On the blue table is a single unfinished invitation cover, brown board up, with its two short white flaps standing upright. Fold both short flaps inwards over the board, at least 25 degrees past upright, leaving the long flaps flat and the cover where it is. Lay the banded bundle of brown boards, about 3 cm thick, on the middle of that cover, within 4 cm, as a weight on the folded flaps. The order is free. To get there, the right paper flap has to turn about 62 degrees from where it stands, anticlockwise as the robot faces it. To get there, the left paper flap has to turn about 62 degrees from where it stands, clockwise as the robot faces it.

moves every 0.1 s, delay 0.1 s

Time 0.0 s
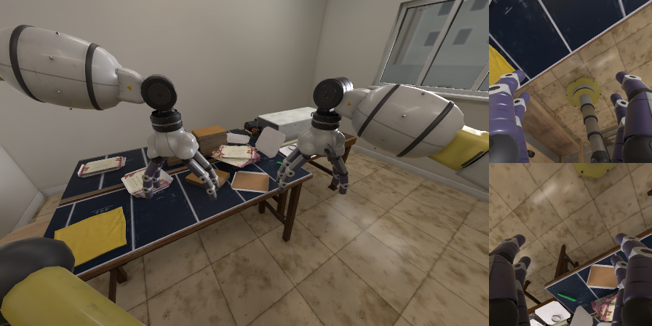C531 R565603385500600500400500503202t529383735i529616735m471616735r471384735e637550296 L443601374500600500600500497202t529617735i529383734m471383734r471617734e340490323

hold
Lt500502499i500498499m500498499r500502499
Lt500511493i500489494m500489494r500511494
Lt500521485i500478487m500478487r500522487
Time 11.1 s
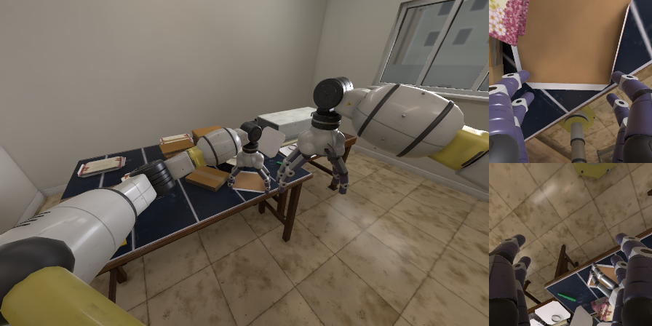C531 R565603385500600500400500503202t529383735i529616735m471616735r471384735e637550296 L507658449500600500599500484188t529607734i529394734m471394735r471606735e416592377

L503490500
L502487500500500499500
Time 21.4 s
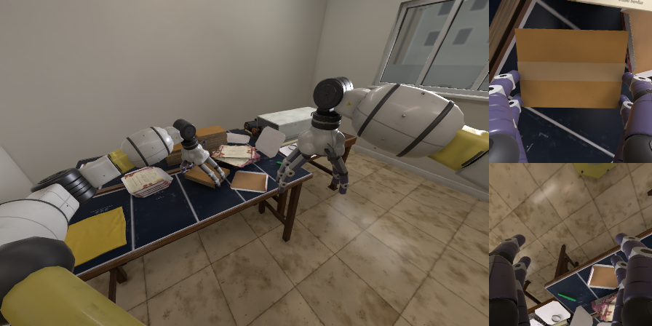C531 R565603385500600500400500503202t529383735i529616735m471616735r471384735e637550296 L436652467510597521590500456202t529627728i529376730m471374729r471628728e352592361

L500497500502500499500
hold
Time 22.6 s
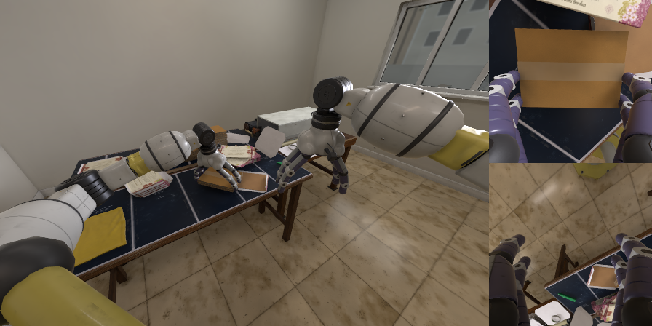C531 R565603385500600500400500503202t529383735i529616735m471616735r471384735e636550296 L465653455507597524595501469202t529627728i529376730m471374729r471628728e366597366

L549497497500496499500
L550497503500496500500
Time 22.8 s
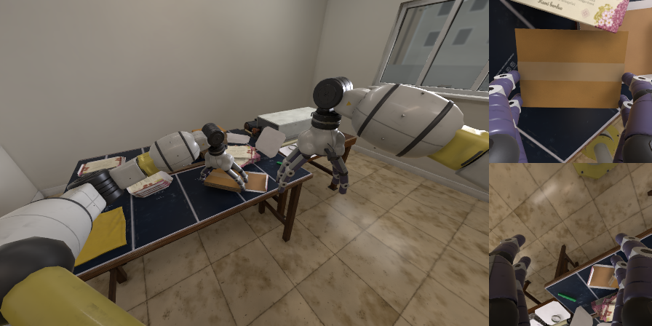C531 R565603385500600500400500503202t529383735i529616735m471616735r471384735e637550296 L475653454507597524596500473202t529627728i529376730m471374729r471628728e375597370

L550497507501496500500
L551496509502496499500
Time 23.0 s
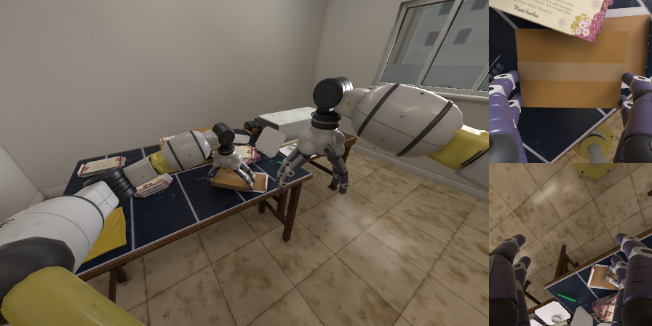C531 R565603385500600499400500503202t529383735i529616735m471616735r471384735e636550296 L486653456505597523597500477202t529626728i529376730m471374729r471628728e386597373

L549498508502496499500
L541499507503497499500
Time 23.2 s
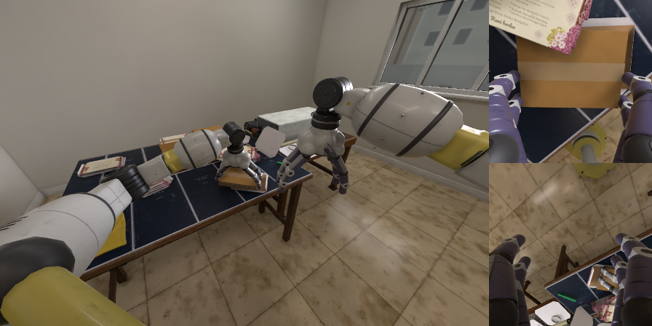C531 R565603385500600499400500503202t529383735i529616735m471616735r471384735e636550296 L497653458505597522598500480202t529626728i529376730m471374729r471628728e397596375

L531500506503498499500i500538510r500451513
L520499505
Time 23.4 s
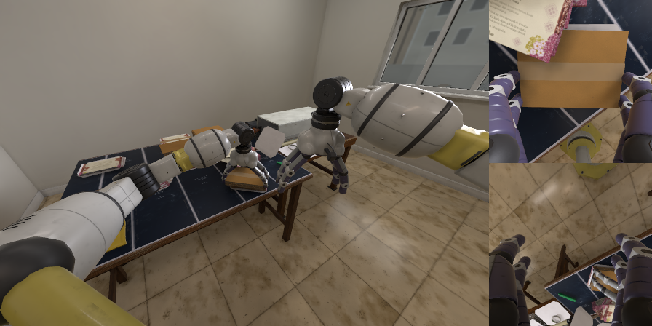C531 R565603385500600499400500503202t529383735i529616735m471616735r471384735e636550296 L504654459504597523598500482202t529626728i529376730m471374729r471628728e405595376

L511499503503499499500
L504499500
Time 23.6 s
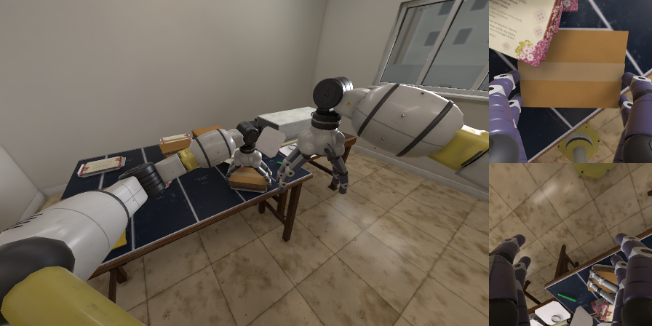C531 R565603385500600500400500503202t529383735i529616735m471616735r471384735e636550296 L507654460503597523599500483202t529626728i529376730m471374729r471628728e408595376

hold
L499497500
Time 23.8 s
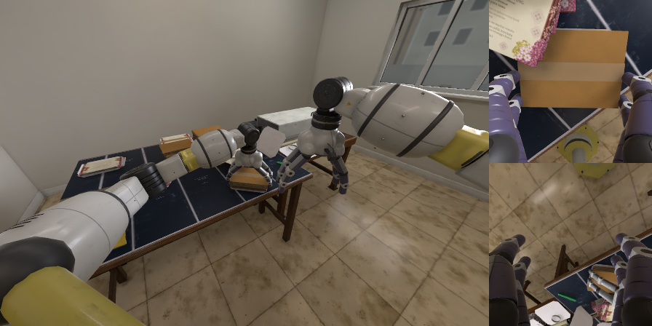C531 R565603385500600500400500503202t529383735i529616735m471616735r471384735e637550296 L507654460504597524599500483202t529626728i529376730m471374729r471628728e408595376

hold
hold
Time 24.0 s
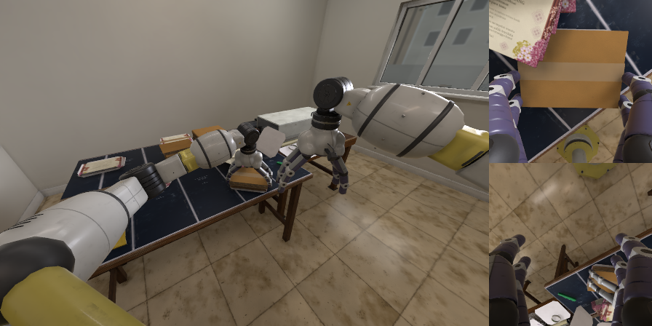C531 R565603385500600500400500503202t529383735i529616735m471616735r471384735e637550296 L507654460504597524599500483202t529626728i529376730m471374729r471628728e407595376

hold
L500500500
L500502500
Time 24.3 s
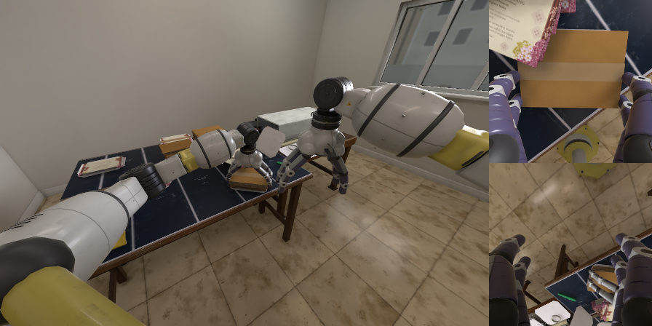C531 R565603385500600500400500503202t529383735i529616735m471616735r471384735e637550296 L507654460504597524599500483202t529626728i529376730m471374729r471628728e407596376

L500506500
L500507500
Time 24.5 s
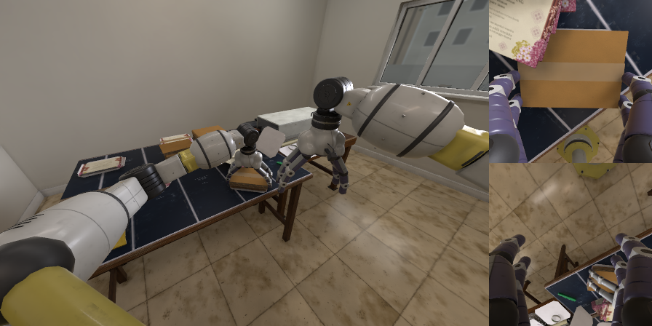C531 R565603385500600500400500503202t529383735i529616735m471616735r471384735e637550296 L507655460504597524599500483202t529626728i529376730m471374729r471628728e407596376

L500507499
L499504500
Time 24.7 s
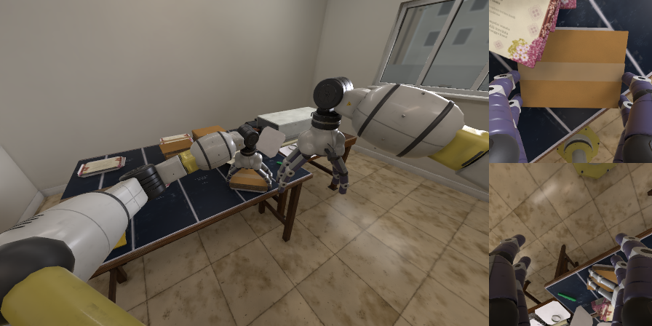C531 R565603385500600500400500503202t529383735i529616735m471616735r471384735e637550296 L507658460504597524599500483202t529626728i529376730m471374729r471628728e407597376

Lt500473508i500537510m500543512
hold
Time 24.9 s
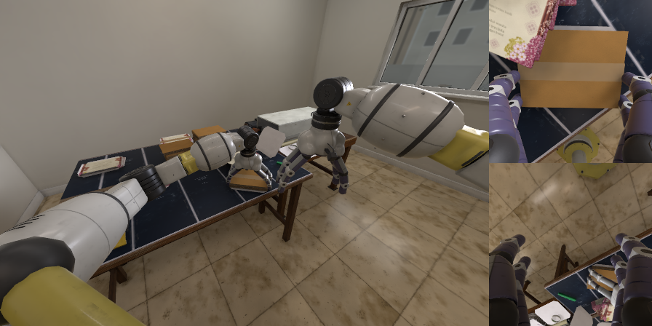C531 R565603385500600500400500503202t529383735i529616735m471616735r471384735e637550296 L507658460504597524599500483202t529626728i529376730m471374729r471628728e407597376

hold
L500500499
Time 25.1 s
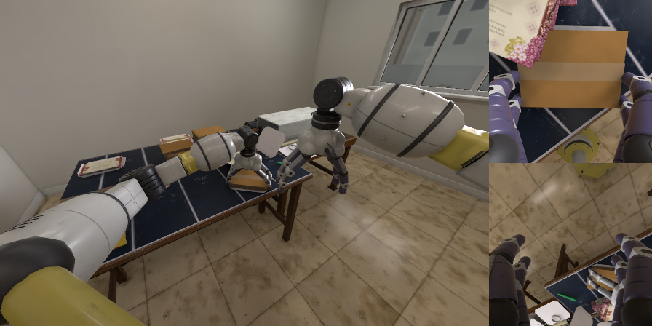C531 R565603385500600500400500503202t529383735i529616735m471616735r471384735e637550296 L507658460504597524599500483202t529626728i529376730m471374729r471628728e407597376

L500502500501500500500t500480507i500528509m500533511r500463512
Lt500493502i500509503m500511504r500488505
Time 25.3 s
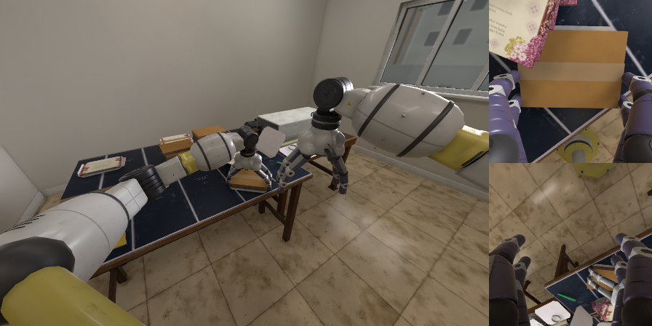C531 R565603385500600500400500503202t529383735i529616735m471616735r471384735e637550296 L507658460504597524599500483202t529626728i529375730m471373729r471628728e407597376

L500501500t500501499i500499499m500499499r500501499
L499500500t500503498i500497498m500498498r500503498
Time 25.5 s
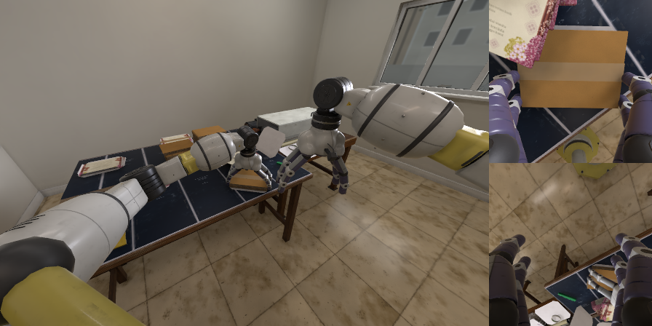C531 R565603385500600500400500503202t529383735i529616735m471616735r471384735e637550296 L507658460504597524599500483202t529627727i529374729m471372728r471629727e407597376

L499498500t500505496i500496497m500496497r500504496
L500495500t500514490i500486489m500488490r500511490
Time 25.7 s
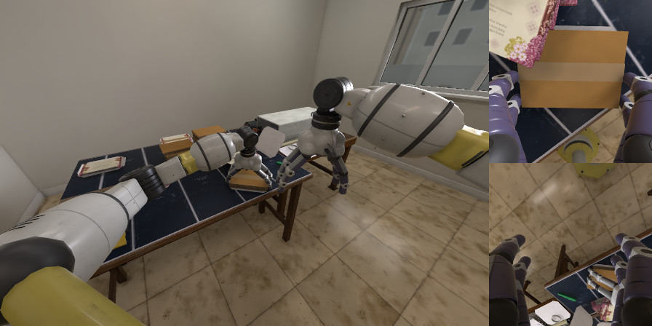C531 R565603385500600500400500503202t529383735i529616735m471616735r471384735e637550296 L507658460504597524599500483202t529630726i529372728m471370726r471631725e406597376

L500491498t500511491i500488490m500489491r500512489
L499485496t500506495i500491493m500493494r500507494
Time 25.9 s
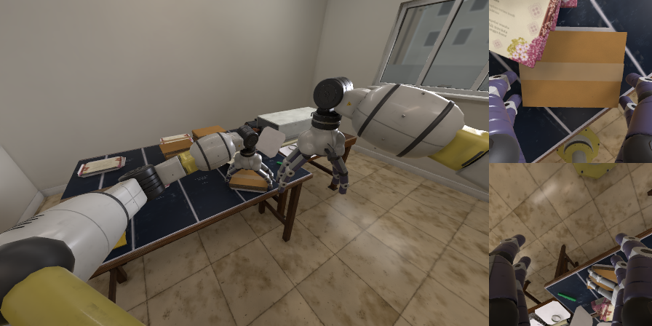C531 R565603385500600500400500503202t529383735i529616735m471616735r471384735e637550296 L507656460504597525599500483202t529639718i529363720m471362720r471639719e406597376

L498479494r500502500
L497473489t500500501r500502500
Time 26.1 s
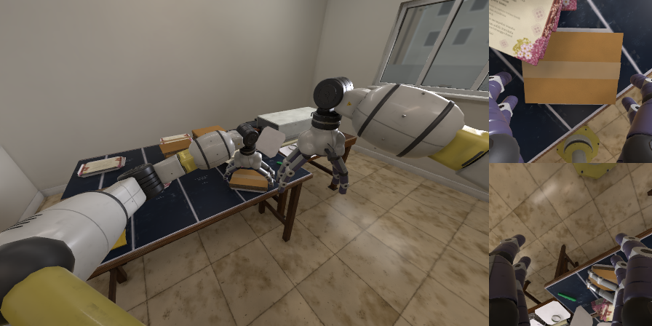C531 R565603385500600500400500503202t529383735i529616735m471616735r471384735e637550296 L507652459505597525599500483202t529640717i529360718m471360718r471639718e405595376

L495468485e495491502
L493464481
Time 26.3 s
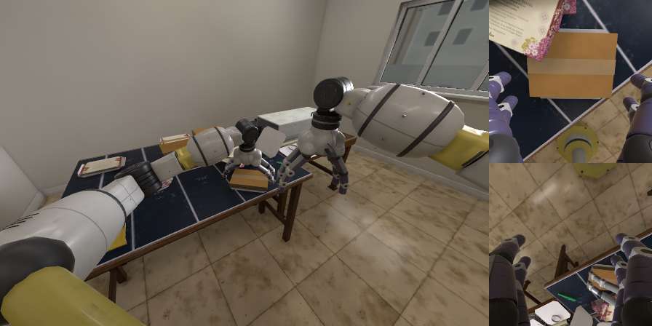C531 R565603385500600500400500503202t529383735i529616735m471616735r471384735e637550296 L505645455505596526599500483202t529640718i529360718m471360718r471640718e403593376

L491462478
L491466478
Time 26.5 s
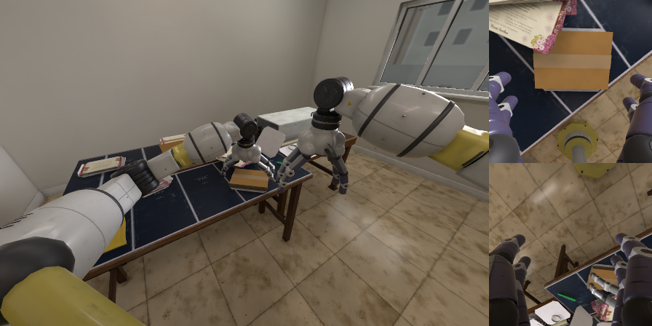C531 R565603385500600500400500503202t529383735i529616735m471616735r471384735e637550296 L504637451505596526599499483202t529640718i529360718m471360718r471640718e400591377

L492471480
L495480485
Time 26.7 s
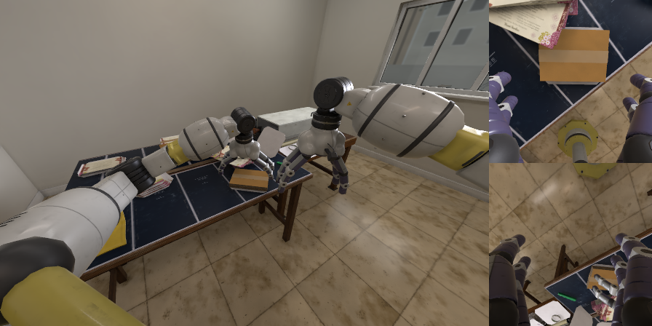C531 R565603385500600500400500503202t529383735i529616735m471616735r471384735e637550296 L502630446505596527599499483202t529640718i529360718m471360718r471640718e397589377

L496486490e498487502
L498494495
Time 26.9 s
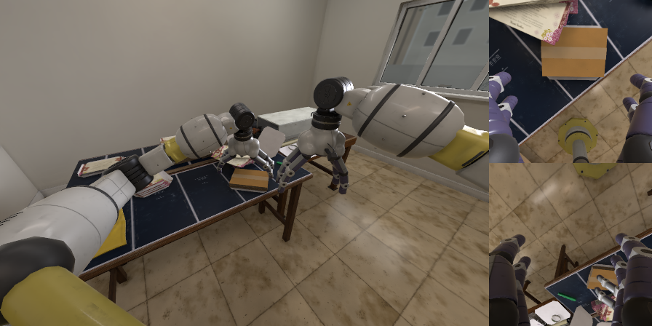C531 R565603385500600500400500503202t529383735i529616735m471616735r471384735e637550296 L501627444505596526599500483202t529640718i529360718m471360718r471640718e396586377

hold
hold
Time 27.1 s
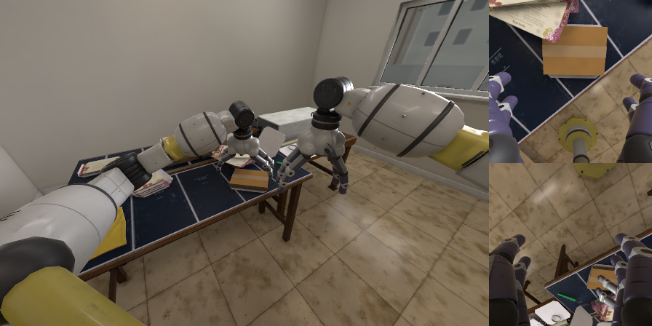C531 R565603385500600500400500503202t529383735i529616735m471616735r471384735e637550296 L501626443505597525599500483202t529640718i529360718m471360718r471640718e396586377

hold
hold
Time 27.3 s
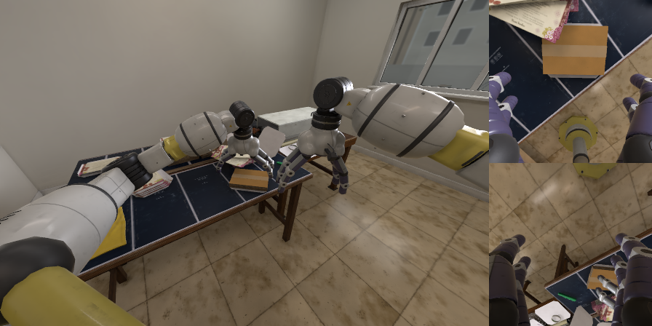C531 R565603385500600500400500503202t529383735i529616735m471616735r471384735e637550296 L501627443504597525599500483202t529640718i529360718m471360718r471640718e396585377

hold
hold
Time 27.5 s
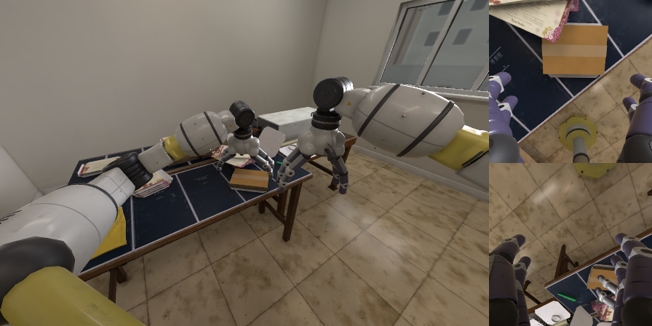C531 R565603385500600500400500503202t529383735i529616735m471616735r471384735e637550296 L501626443504597525599500483202t529640718i529360718m471360718r471640718e396585377

hold
hold
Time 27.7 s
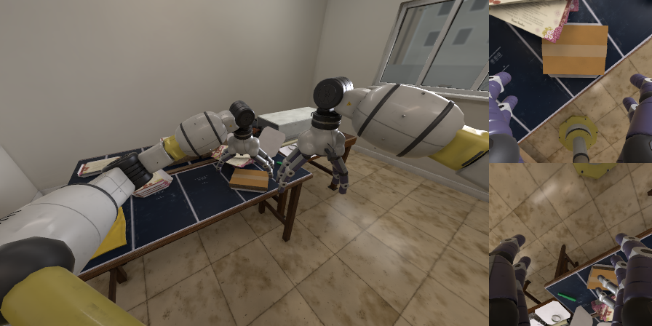C531 R565603385500600500400500503202t529383735i529616735m471616735r471384735e637550296 L501627443504597525599500483202t529640718i529360718m471360718r471640718e396585377

hold
hold
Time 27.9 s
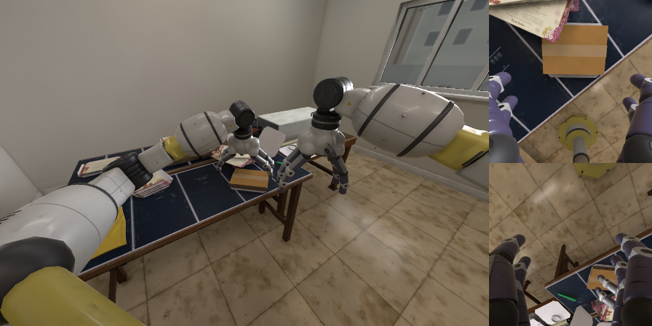C531 R565603385500600500400500503202t529383735i529616735m471616735r471384735e637550296 L501627443504597525599500483202t529640718i529360718m471360718r471640718e396585377

hold
hold
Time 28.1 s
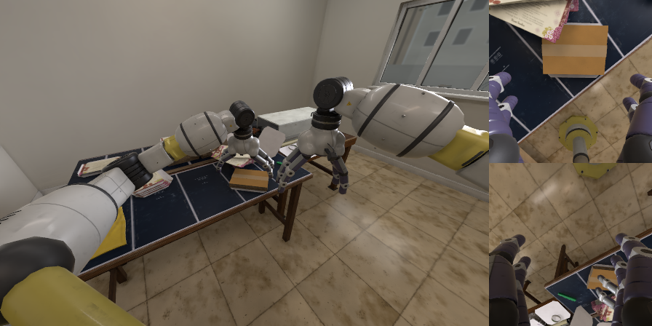C531 R565603385500600500400500503202t529383735i529616735m471616735r471384735e637550296 L501627443504597525599500483202t529640718i529360718m471360718r471640718e396585377

done
